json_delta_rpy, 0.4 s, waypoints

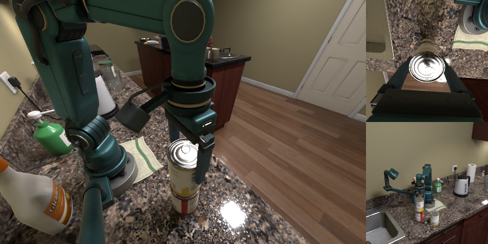R 151 -198 187, 0 0 -100, 0 100 0, 74. Camera 50 -329 420, 45 65 -61, 82 -57 0

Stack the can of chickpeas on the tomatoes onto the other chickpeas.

{"arm": {"position": {"x": 0.0, "y": 0.1, "z": 14.0}, "rotation": {"roll": -0.1, "pitch": 0.0, "yaw": 0.0}, "grip": 0.81}}
